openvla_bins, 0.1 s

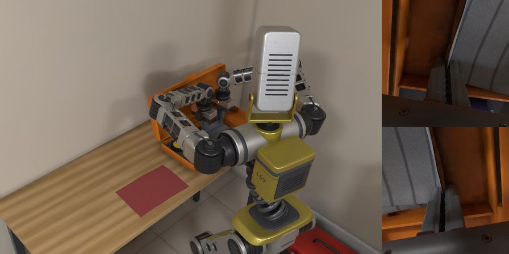R 133 -30 1971, -6 84 53, -72 -40 57, 3. L 62 12 1913, 4 79 62, 72 40 -56, 4. Base. Camera 1208, 6 -79 -61

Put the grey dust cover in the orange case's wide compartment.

128 128 129 128 128 128 51 128 127 128 128 128 128 50 128 128 128
